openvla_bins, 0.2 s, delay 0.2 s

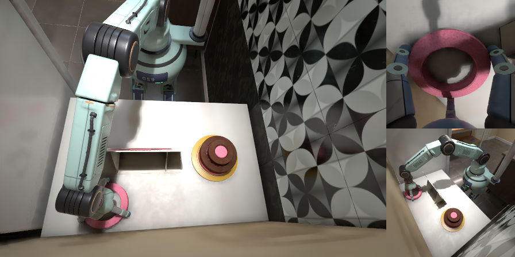R -303 262 686, -16 39 90, 79 -50 36, 142, tips 0 -85 145, 70 40 146, -73 42 146. Base. Camera 792, 17 -39 -91

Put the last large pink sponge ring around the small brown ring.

128 128 128 128 128 128 236 128 128 128 128 128 128 128 128 128 128 128 128
